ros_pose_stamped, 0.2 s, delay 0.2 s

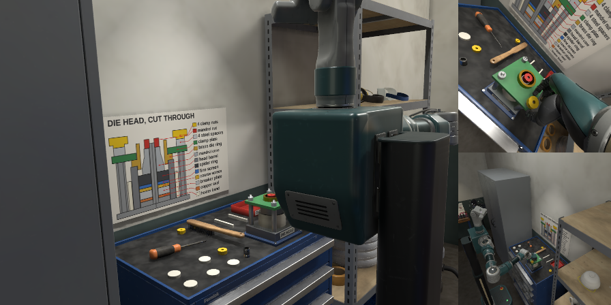R 412 -381 153, 0 0 -100, 97 23 0, 22, tips 15 21 124, 15 73 125, 6 43 74, -10 40 66, -21 39 59. Base. Camera -296 634 496, 69 -70 -16, -72 -70 -4
pose: {position: {x: 0.4118, y: -0.3810, z: 0.1528}, orientation: {x: 0.621, y: 0.783, z: -0.001, w: 0.002}}
gripper: {position: 0.0220}
thumb: {thumb_x: 0.0147, thumb_y: 0.0209, thumb_z: 0.1239}
index: {index_x: 0.0152, index_y: 0.0726, index_z: 0.1253}
middle: {middle_x: 0.0065, middle_y: 0.0433, middle_z: 0.0740}
ring: {ring_x: -0.0096, ring_y: 0.0403, ring_z: 0.0663}
little: {little_x: -0.0211, little_y: 0.0393, little_z: 0.0592}
base: {forward: 0.0000, left: 0.0000, turn_left: 0.000}

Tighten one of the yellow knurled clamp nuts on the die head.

pose: {position: {x: 0.4122, y: -0.3814, z: 0.1522}, orientation: {x: 0.619, y: 0.785, z: 0.001, w: -0.001}}
gripper: {position: 0.0131}
thumb: {thumb_x: 0.0149, thumb_y: 0.0257, thumb_z: 0.1239}
index: {index_x: 0.0152, index_y: 0.0643, index_z: 0.1253}
middle: {middle_x: 0.0057, middle_y: 0.0433, middle_z: 0.0740}
ring: {ring_x: -0.0095, ring_y: 0.0398, ring_z: 0.0657}
little: {little_x: -0.0213, little_y: 0.0397, little_z: 0.0590}
base: {forward: -0.0001, left: -0.0001, turn_left: 0.000}
